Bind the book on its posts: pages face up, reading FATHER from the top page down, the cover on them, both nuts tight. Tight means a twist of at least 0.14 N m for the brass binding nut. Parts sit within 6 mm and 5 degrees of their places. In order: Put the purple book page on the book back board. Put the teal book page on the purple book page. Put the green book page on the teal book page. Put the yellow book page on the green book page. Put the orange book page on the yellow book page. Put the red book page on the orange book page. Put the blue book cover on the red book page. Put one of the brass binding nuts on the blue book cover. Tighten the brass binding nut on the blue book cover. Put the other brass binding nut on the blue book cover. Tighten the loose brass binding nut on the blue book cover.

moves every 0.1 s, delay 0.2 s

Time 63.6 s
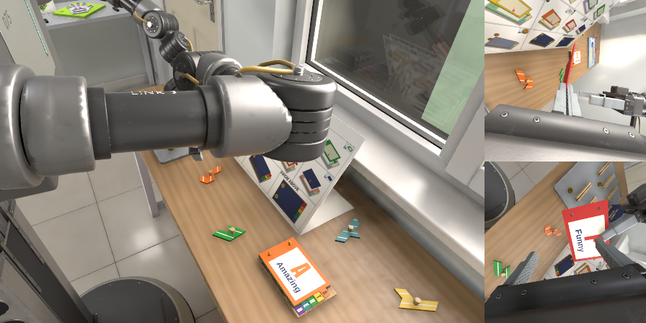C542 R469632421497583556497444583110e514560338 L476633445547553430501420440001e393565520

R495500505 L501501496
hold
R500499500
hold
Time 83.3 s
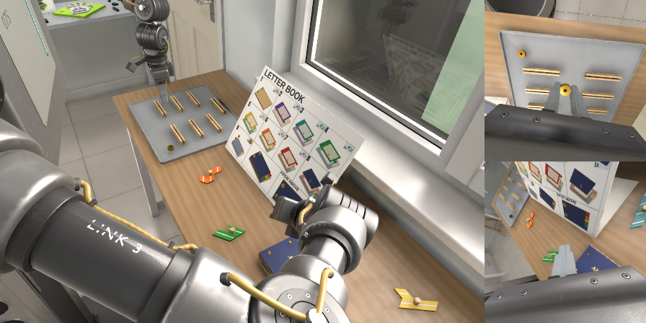C542 R524652371483572567593535486000e508579273 L432654498500600500464500593020e383558522

L502499498 B500500435
R499500499 B500500434
B500500440
B500500450
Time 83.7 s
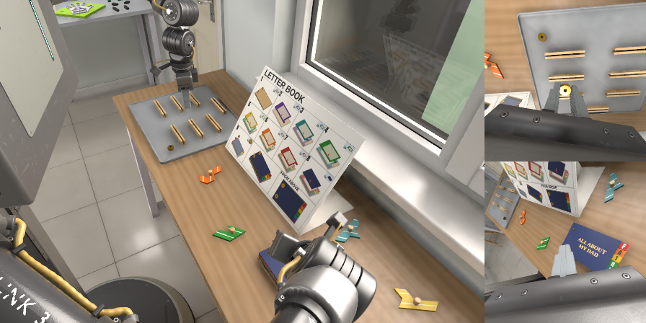C542 R523652343496572569588535468000e485579248 L459654486500600500483500599020e419558519

B500500464
R500500502 L499500501 B500500481
hold
L498501502
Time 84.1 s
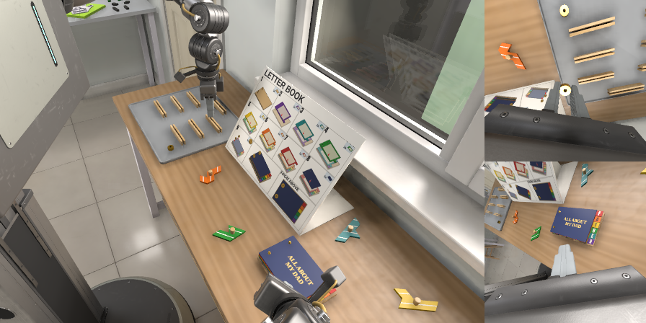C542 R520652326505572569583535457000e473579239 L474654476500600500496500600020e436558514

hold
hold
L500499499
hold
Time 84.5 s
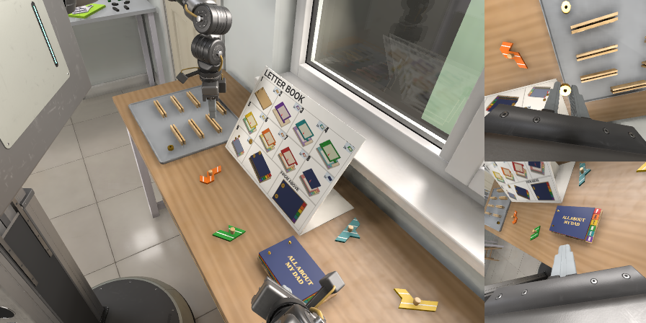C542 R519652325506572569583535456000e472579238 L475654476500600500497500600020e437558514

hold
R500499501
hold
hold
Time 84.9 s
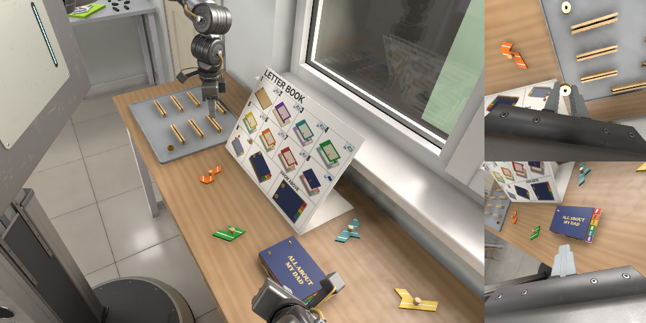C542 R519652325506572569583535457000e472579238 L475654475500600500497500600020e436558514

R500501500 L500500498
R502505502 L503500491
R504510504 L506500481500501500500
R506521507 L513500465
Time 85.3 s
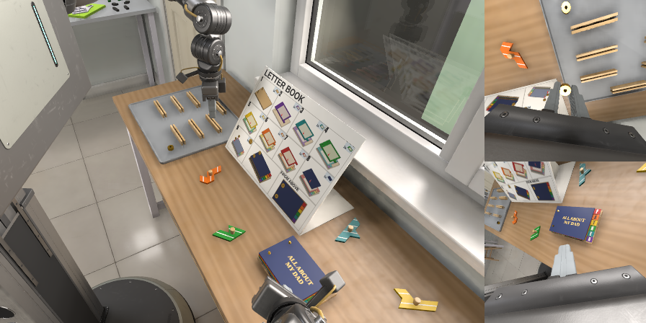C542 R520652325506572569583535457000e472579238 L475654475500600500496500600020e437558514

R507530507 L519500450500502500500
R506534506 L523501439e559510465
R506531504 L523501436500502501500e564501458
R502524503 L523501435500502500500e564496451
